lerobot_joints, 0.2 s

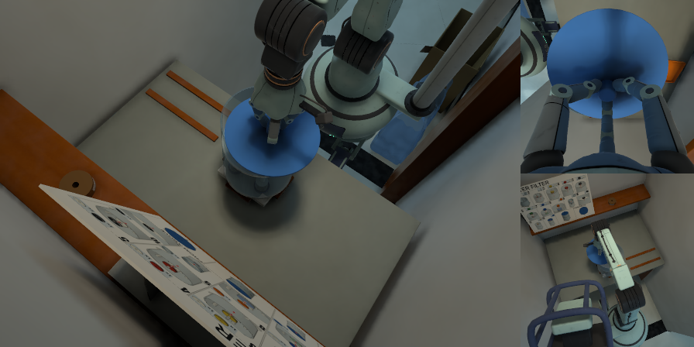R joints -1 -7 93 0 82 30, 379 6 312, 0 1 -100, 87 -49 0, 19, tips 0 -17 145, 15 9 145, -16 9 146. Torso joints 155. Base. Camera 713 192 916, -36 -22 -91, -62 79 6
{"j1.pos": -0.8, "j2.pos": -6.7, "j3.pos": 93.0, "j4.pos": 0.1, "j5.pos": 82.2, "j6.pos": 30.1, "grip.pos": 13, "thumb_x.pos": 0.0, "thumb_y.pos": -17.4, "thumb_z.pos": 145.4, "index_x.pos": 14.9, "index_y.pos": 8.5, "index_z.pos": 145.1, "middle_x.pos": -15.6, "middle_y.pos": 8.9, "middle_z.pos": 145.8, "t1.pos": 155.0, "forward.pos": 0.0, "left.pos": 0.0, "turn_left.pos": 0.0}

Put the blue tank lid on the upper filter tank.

{"j1.pos": 4.9, "j2.pos": -10.0, "j3.pos": 98.2, "j4.pos": 0.9, "j5.pos": 80.6, "j6.pos": 24.3, "grip.pos": 3, "thumb_x.pos": 0.0, "thumb_y.pos": 1.3, "thumb_z.pos": 135.6, "index_x.pos": -6.8, "index_y.pos": -3.4, "index_z.pos": 131.4, "middle_x.pos": 8.3, "middle_y.pos": -5.9, "middle_z.pos": 129.8, "t1.pos": 155.0, "forward.pos": -0.1, "left.pos": -0.1, "turn_left.pos": 0.0}
